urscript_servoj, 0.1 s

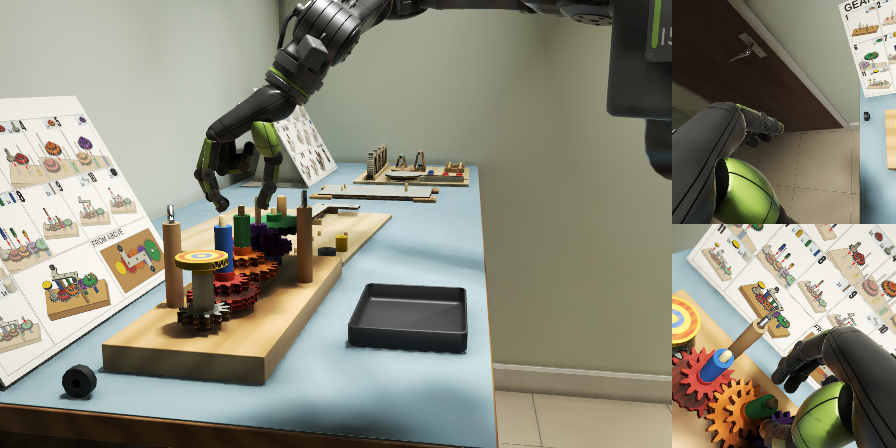R joints 101 68 -116 119 47 -65 83, 474 -320 968, -1 0 -100, 95 -32 -1, 32, tips 14 23 124, 23 71 126, 7 70 126, -10 40 66, -21 39 59. L joints 107 5 -62 95 71 -116 80, 425 -45 1273, 0 0 -100, -100 0 0, 96, tips 15 12 123, 21 -106 124, 4 -106 125, -13 -107 122, -28 -104 102. Torso joints 472. Base. Camera 665 492 1108, -35 -91 -20, -93 36 0
servoj([1.7652, 1.1790, -2.0332, 2.0769, 0.8280, -1.1350, 1.4555]) # right
rq_move(169) # right
set_thumb([0.014, 0.023, 0.124]) # right
set_index([0.023, 0.071, 0.126]) # right
set_middle([0.007, 0.070, 0.126]) # right
set_ring([-0.010, 0.040, 0.066]) # right
set_little([-0.021, 0.039, 0.059]) # right
servoj([1.8720, 0.0944, -1.0868, 1.6617, 1.2326, -2.0251, 1.4036]) # left
rq_move(0) # left
set_thumb([0.015, 0.012, 0.123]) # left
set_index([0.021, -0.106, 0.124]) # left
set_middle([0.004, -0.106, 0.125]) # left
set_ring([-0.013, -0.107, 0.122]) # left
set_little([-0.028, -0.104, 0.102]) # left
set_torso([0.472])
set_base([0.000, 0.000, 0.0000])

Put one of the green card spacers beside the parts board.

servoj([1.7162, 1.1744, -2.0415, 2.0663, 0.7730, -1.1063, 1.4893]) # right
rq_move(168) # right
set_thumb([0.015, 0.023, 0.124]) # right
set_ring([-0.010, 0.040, 0.065]) # right
set_little([-0.021, 0.040, 0.059]) # right
servoj([1.8723, 0.0940, -1.0865, 1.6625, 1.2331, -2.0258, 1.4045]) # left
set_base([0.000, 0.000, -0.0002])
